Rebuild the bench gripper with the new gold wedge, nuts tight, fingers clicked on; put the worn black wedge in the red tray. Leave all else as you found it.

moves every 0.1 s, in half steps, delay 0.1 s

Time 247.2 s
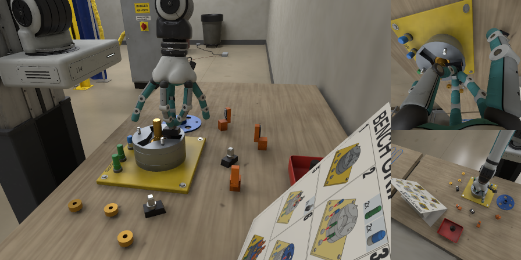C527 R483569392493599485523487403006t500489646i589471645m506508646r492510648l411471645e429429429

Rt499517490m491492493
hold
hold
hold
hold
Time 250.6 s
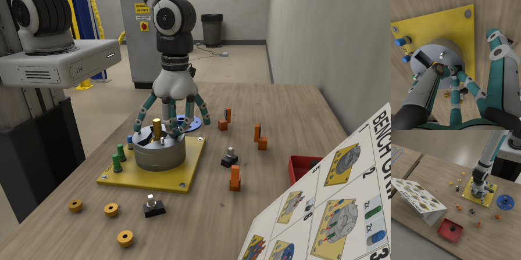C527 R484575391493600498526500403006t500488646i589471645m506508646r492510647l411471645e433432423

Rt498516489
Rt498516489
R498500499t498513493m495495496r510486490
Rt500504498m498498499r504495497
Rt500499500m500501500r500501500
Rm500501500r500501500
Rm501501500r500501500
Rt500500499m501501500r500501500
Rt500497500m502503500r498502500
Rt500493500i508497496m504506500r496506499l492497496
Rt500491500i513496493m504507500r496506498l487496492
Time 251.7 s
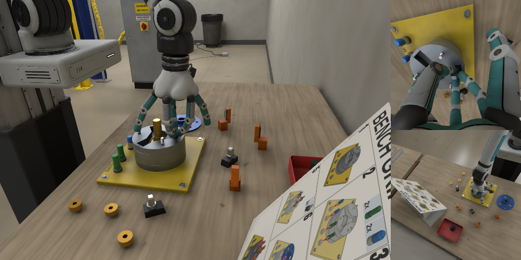C527 R484575391493600498526500403012t500486646i589471645m508510646r491512648l411471645e433432423

Rt500495500i513496492r498504499l485495491
Rt500499500i513496491l487496491
Ri511496491l489497491
Ri509497493l495498495
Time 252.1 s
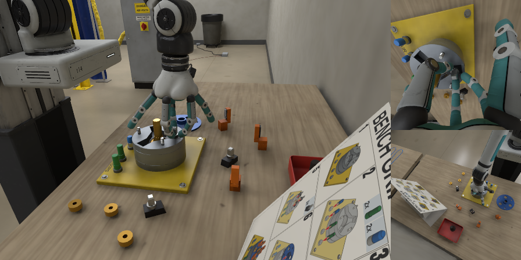C527 R484575391493600498526500403025t500479646i605466635m511516646r488517646l393465635e433432423

hold
Ri503499498l496499496
hold
hold
R497490501i501500499
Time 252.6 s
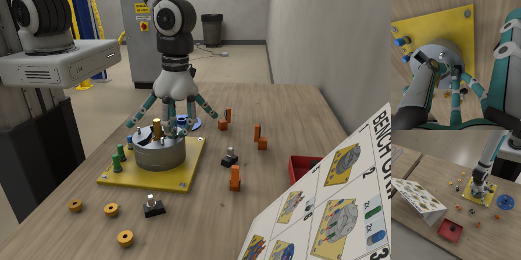C527 R484575391493600498526500403025t500479646i612464630m512517646r488517647l394466635e433432423

R497478501
R498466499i502499498
R498456495
R491450477500504500500
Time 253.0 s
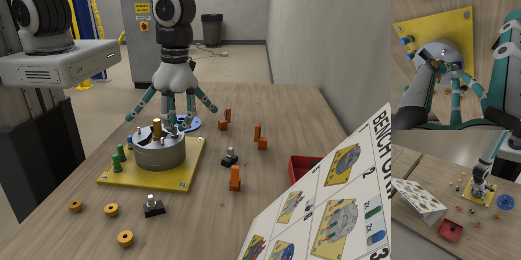C527 R484570391494600498526499403025t500479646i612464630m512517646r488517647l394466635e430430425

R485450454501510498500
R480468428501514498500
R476490412501516498500
R477500403499518497500
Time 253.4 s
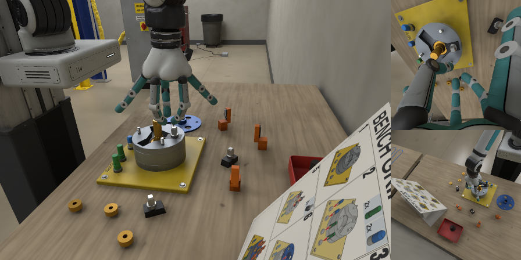C527 R481561379495600499518500402025t500479646i613463629m512517646r488517647l394466635e425428424

R475504403499518497500
R475512407500518496500
R475526414500518496500
R478548428499518497500
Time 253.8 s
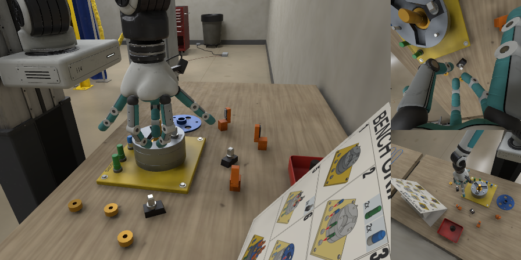C527 R475565356498600500502500400025t500479646i613463629m512517646r488517647l394466635e426433411

R485566443499518497500
R491570467499516497500
R494560487499512497500
R497536497
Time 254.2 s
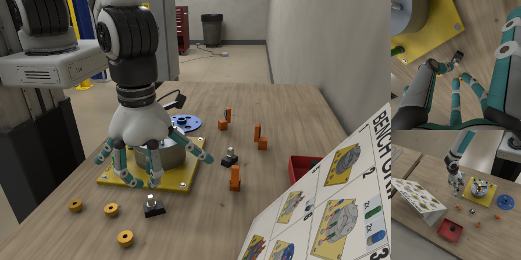C527 R473578347499600501491501400025t500479646i613463629m512517646r488517647l394466635e429440402

R497514501
hold
R499500504
R499500502
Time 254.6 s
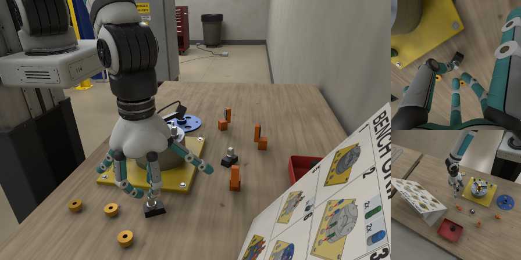C527 R473582347500600500489500401025t500479646i613463629m512517646r488517647l394466635e431442399

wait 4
R497498501
hold
R497498503
hold
R499498502
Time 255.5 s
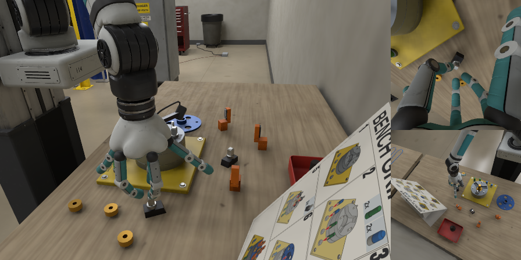C527 R473582347500600500489500401025t500479646i613463629m512517646r488517647l394466635e431442399

hold
hold
R497514501500502500500
R497530501500504500500
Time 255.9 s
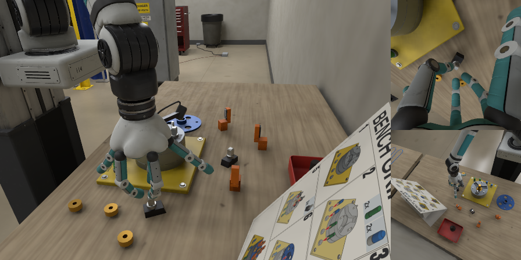C527 R473582347500600500489500401025t500479646i613463629m512517646r488517647l394466635e432443399

R497532501
R499524502
R499514502
R497508501
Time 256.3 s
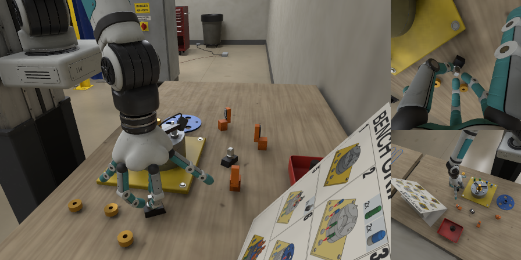C527 R473588347499600500488500401025t500479646i613463629m512517646r488517647l394466635e433446396

hold
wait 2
Rt500503500m499497500r502497500l494498494
Rt500504500m498496500r503496500
Rt500504500r503496500
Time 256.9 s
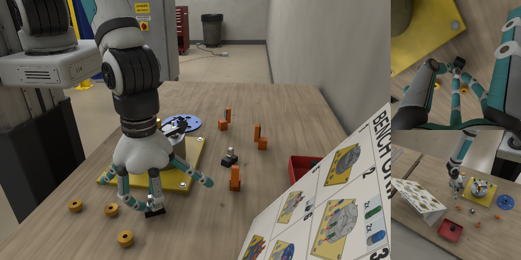C527 R473590347500600500488500401023t500481646i613463629m511516647r488516647l393465634e434447396

Rt500504500m497496500r503496500
Rt500504500m497496500r503496500
Rt500504500m497496500r503496500
Rt500504500m497496500r503495500
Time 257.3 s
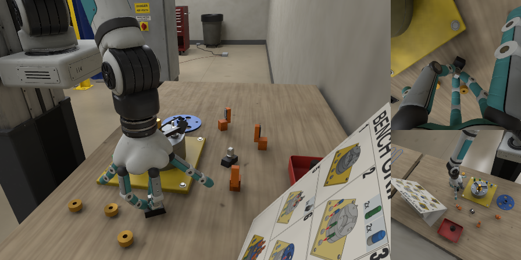C527 R473590347500600500488500401012t500486646i613463629m509511647r492512647l392465634e434447396

Rt500502499m498498498r502498498
R499500502t500507495i498501502m495494495r505494495l497499497
Rt500513492i495502505m492490492r508490492l501500500
Rt500515491i493502506m491488492r509489492l503501503
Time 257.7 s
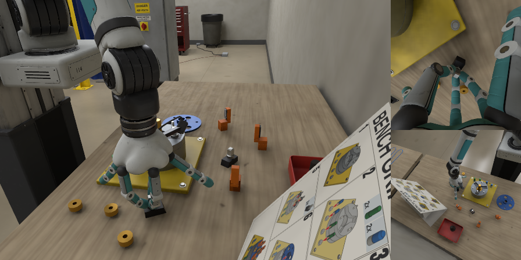C527 R473590347499600500488500401009t500487646i612463630m508510646r493510646l392465634e434447396

Ri493502506m491488492l504501503
Ri494502505m491488491l503501503
Rt500514491i494502505r509490492l503501502
R497496501i494502504l504501503
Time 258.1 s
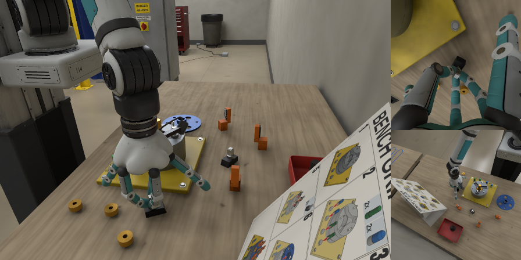C527 R473590347500600500488500401008t500488646i605466636m508510646r493509646l397467638e434447396

R497494501t500515491m491488491r509489492l503501502
R497490501
R499482502i496502503r509490492
R499474502i494502503
